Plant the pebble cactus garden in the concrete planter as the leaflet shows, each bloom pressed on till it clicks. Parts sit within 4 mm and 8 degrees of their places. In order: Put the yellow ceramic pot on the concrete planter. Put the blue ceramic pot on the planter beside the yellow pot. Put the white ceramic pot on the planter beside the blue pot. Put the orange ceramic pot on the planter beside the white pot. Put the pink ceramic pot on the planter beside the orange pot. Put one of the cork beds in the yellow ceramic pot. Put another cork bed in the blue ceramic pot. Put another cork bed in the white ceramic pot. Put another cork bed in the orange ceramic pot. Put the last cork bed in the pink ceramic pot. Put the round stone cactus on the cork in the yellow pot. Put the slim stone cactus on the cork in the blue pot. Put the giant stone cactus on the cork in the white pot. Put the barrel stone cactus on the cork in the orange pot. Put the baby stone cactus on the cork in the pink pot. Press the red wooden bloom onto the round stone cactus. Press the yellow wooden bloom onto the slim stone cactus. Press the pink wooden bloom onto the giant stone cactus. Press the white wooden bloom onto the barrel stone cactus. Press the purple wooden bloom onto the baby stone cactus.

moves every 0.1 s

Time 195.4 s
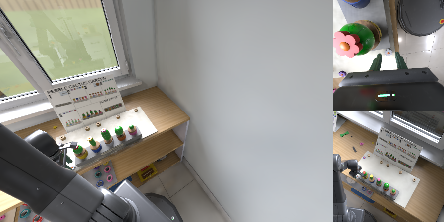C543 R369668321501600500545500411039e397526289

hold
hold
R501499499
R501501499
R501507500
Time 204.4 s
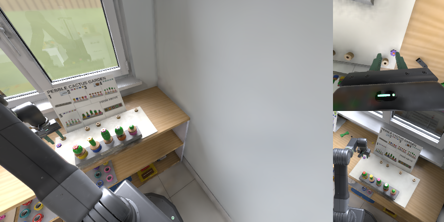C543 R334661356501600500433500426039e385541305

R477519497501502501500
R489515498
R497512499
R500506500
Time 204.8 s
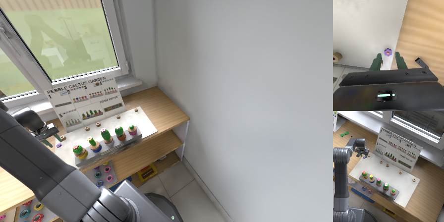C543 R329668355500600500432500427039e379547306

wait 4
R501499500
hold
hold
hold
R501506500
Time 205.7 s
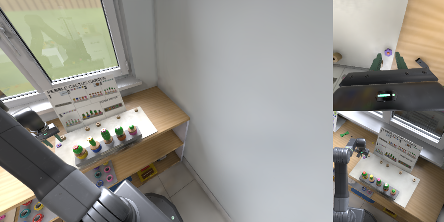C543 R329668355500600500432500427039e379548306

R501513500
R501514500
R501509499
R501504499
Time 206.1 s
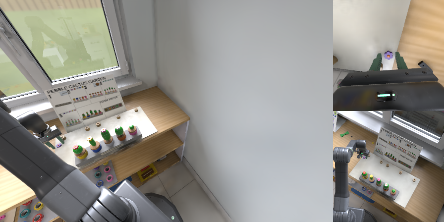C543 R330673356500600500432500427039e377550308

hold
hold
R501499500500500500475
hold
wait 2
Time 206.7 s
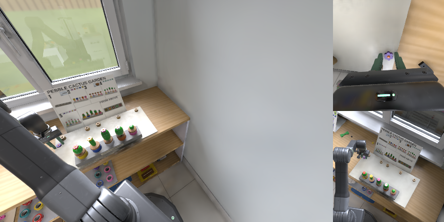C543 R330673356500600500432500427022e377551308

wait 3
R501500499500500500490
hold
hold
R502492500
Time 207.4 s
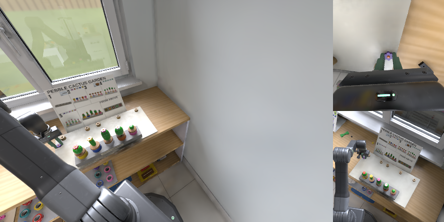C543 R330673355500600500432500427021e377551308

R506483501
R518475503500499500500
R530470505500497500500
R540470507500497500500
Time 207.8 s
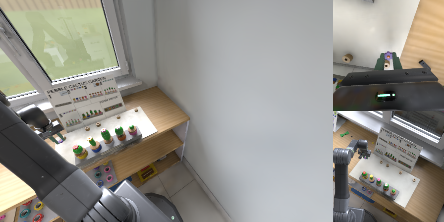C543 R339662357500600501434500425021e384543306

R545474507500497500500
R547478508500497500500
R548480508500497499500
R549481508500497499500
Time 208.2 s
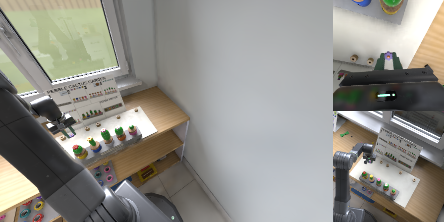C543 R360653361500600500437500422021e398532306

R549481509500497499500
R550482509500497500500
R550482508500497500500
R549482508500497499500
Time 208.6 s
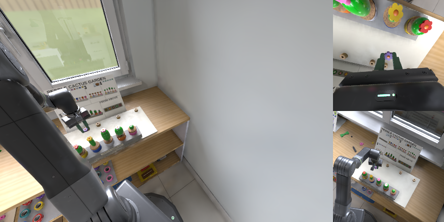C543 R381645365499600500441500419021e412524304

R549482508500497499500
R549482508500497499500
R549482508500497499500
R549482508500497500500
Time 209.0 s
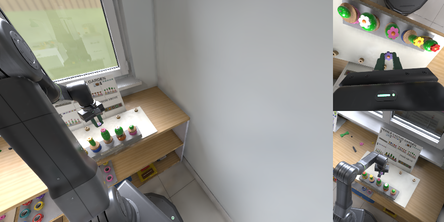C543 R403637369500600500445500417021e424519302

R549482508500497500500
R550484508500497499500
R550488508500497499500
R547494508500497499500
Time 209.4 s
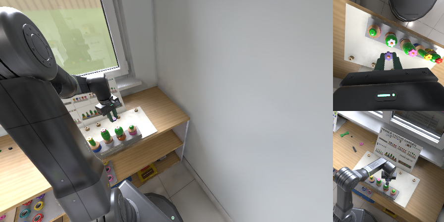C543 R424631372499600500449499414021e434516300

R543501507501497499500
R537510506501497499500
R529517505
R520524503500498500500
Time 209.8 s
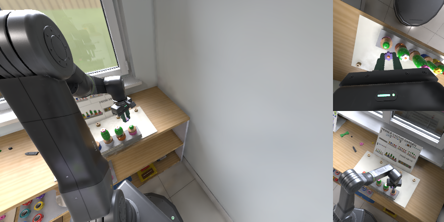C543 R439637375500600500452500412021e439517304

R512527501
R506523500
R502514500
R500506499
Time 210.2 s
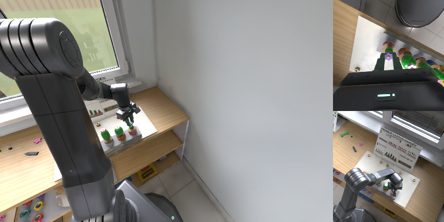C543 R442645375500600500453500412021e439520310

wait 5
R499500499
hold
hold
hold
R499500498
R499501498500499500500
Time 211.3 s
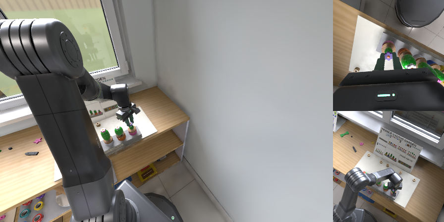C543 R441646375500600500453500412021e439521311

R500503499
R500505499
R500505499
R500505498
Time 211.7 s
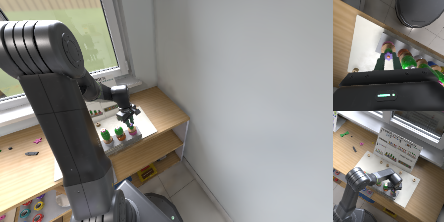C543 R441648375500600500454500411021e439521312

R500504498
R500503499
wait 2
R499501499500500500514
R499499499500500500512
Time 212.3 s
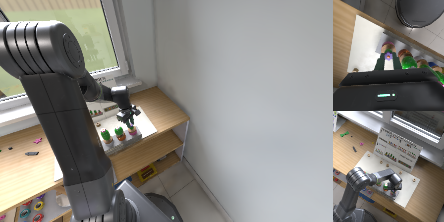C543 R441649375500600500454500411021e438522313

hold
hold
R500499499
R500498499
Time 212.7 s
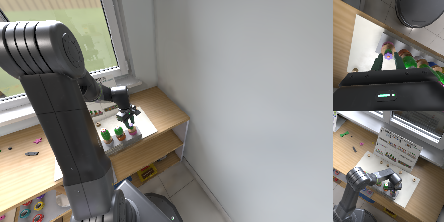C543 R441649375500600500454500411033e438522313

R500490499
R500481499500501500500
R499468498500505500500
R496459498500509500500
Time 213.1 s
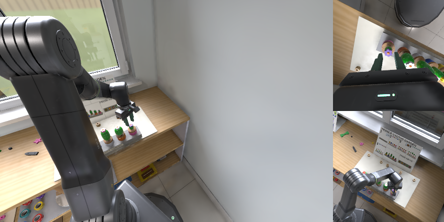C543 R441641375500600500451500413033e440519307

R491456498500514500500
R486458497500518500540
R478463496500519500540
R470468495500519500540
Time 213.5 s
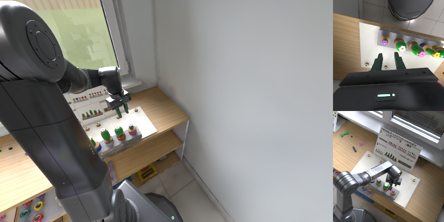C543 R437624374500600501434500425033e440514296

R466476494499518500540
R466483494499516500532
R474489495500511500500
R484493497500505500500
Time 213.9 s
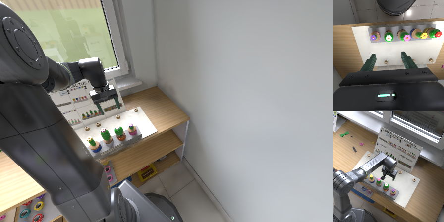C543 R421614372501600500416501446073e438514291

R493497498500502501500
hold
hold
hold
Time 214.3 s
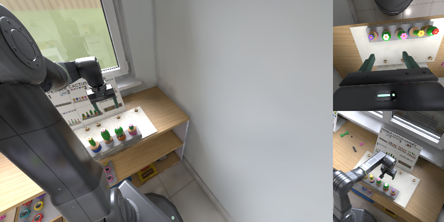C543 R420614372500600500415500447080e437513291

hold
hold
hold
hold
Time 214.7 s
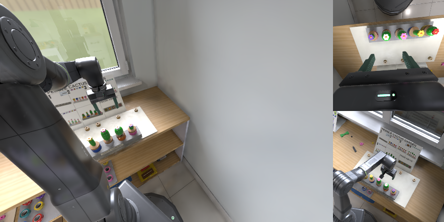C543 R420614372500600500415500447080e437513291

hold
hold
hold
hold
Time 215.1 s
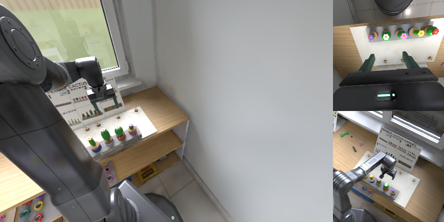C543 R420614372500600500415500447080e437513291

done
